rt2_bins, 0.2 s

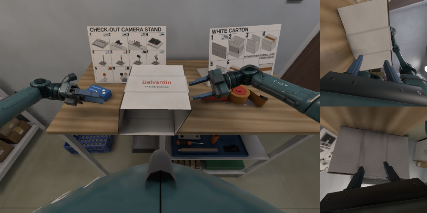R 529 -140 987, -3 94 -34, -93 -15 -33, 56. L 500 255 969, -3 -97 -23, -41 -20 89, 60. Base. Head 0 48. Camera 108 0 1354, 67 0 -74, 0 -100 0

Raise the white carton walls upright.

0 128 129 122 142 144 121 125 134 116 127 118 147 130 116 128 128 128 128 128
